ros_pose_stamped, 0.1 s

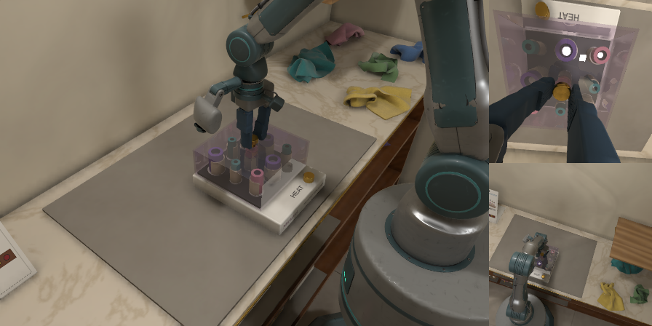R 459 -122 153, 0 0 -100, 50 87 0, 28. Camera 239 601 727, 23 -73 -65, -95 -31 1
pose: {position: {x: 0.4590, y: -0.1223, z: 0.1530}, orientation: {x: 0.257, y: 0.966, z: 0.001, w: 0.001}}
gripper: {position: 0.0282}

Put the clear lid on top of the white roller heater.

pose: {position: {x: 0.4594, y: -0.1214, z: 0.1514}, orientation: {x: 0.257, y: 0.967, z: 0.001, w: 0.000}}
gripper: {position: 0.0453}
